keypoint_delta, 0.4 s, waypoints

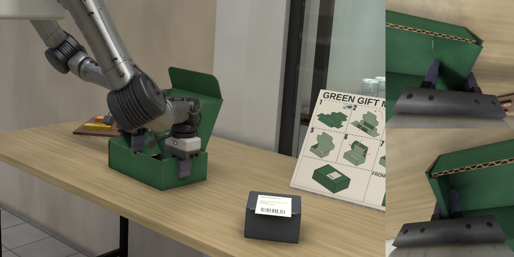R -9 491 1508, 0 100 0, -67 0 74, 8. L -164 470 1679, 0 100 0, -67 0 74, 43. Base. Camera 532, 1 24 97, 100 -4 0

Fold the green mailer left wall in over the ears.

R500500500494500506505500494 L496518504528500470471500533
